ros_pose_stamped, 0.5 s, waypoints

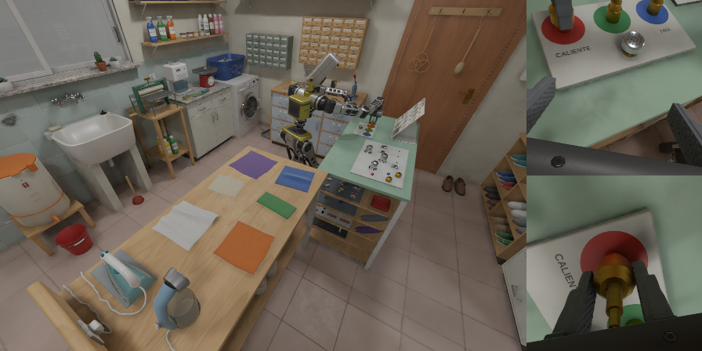R 594 -311 899, 0 0 -100, 36 -93 0, 37. L 519 -142 952, -11 -77 -63, -99 14 0, 110. Base. Camera -1332 -1322 1797, 44 64 -63, 83 -56 1
right_pose: {position: {x: 0.5937, y: -0.3110, z: 0.8995}, orientation: {x: 0.983, y: 0.182, z: -0.001, w: 0.000}}
right_gripper: {position: 0.0366}
left_pose: {position: {x: 0.5191, y: -0.1417, z: 0.9519}, orientation: {x: 0.590, y: -0.683, z: 0.282, w: 0.325}}
left_gripper: {position: 0.1100}
base: {forward: 0.0000, left: 0.0000, turn_left: 0.000}

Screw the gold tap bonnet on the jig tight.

right_pose: {position: {x: 0.5937, y: -0.3110, z: 0.8974}, orientation: {x: 0.952, y: -0.306, z: 0.000, w: 0.000}}
right_gripper: {position: 0.0325}
left_pose: {position: {x: 0.5192, y: -0.1418, z: 0.9517}, orientation: {x: 0.590, y: -0.683, z: 0.282, w: 0.325}}
